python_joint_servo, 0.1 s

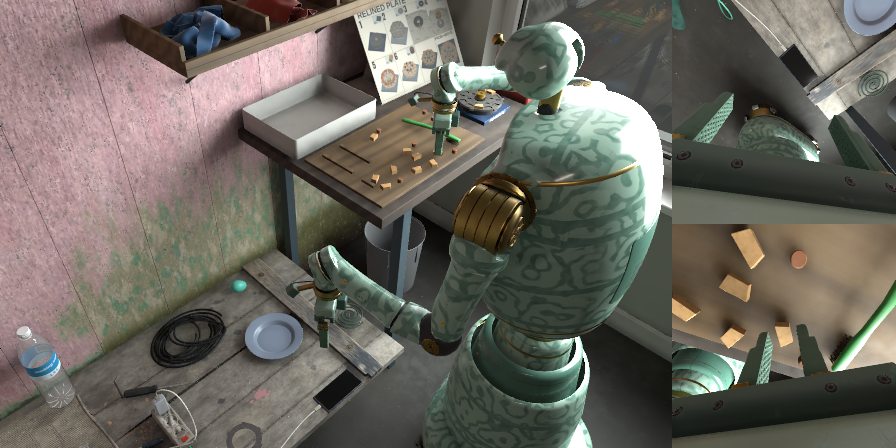R joints 75 57 -65 119 120 -122 73, 451 -262 854, -1 0 -100, 46 -89 -1, 30. L joints 14 6 4 103 54 -131 73, 422 292 630, 0 0 -100, 47 -88 0, 110. Torso joints 229. Base. Camera -139 991 1746, 46 -60 -66, -80 -61 0
right.servo_j([1.312, 0.994, -1.133, 2.076, 2.098, -2.127, 1.269])
right.gripper.move(0.030)
left.servo_j([0.247, 0.104, 0.068, 1.789, 0.939, -2.291, 1.278])
left.gripper.move(0.110)
torso.move(0.229)
base.move(0.000, 0.000, 0.000)

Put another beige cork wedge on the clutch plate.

right.servo_j([1.271, 0.985, -1.100, 2.071, 2.082, -2.141, 1.269])
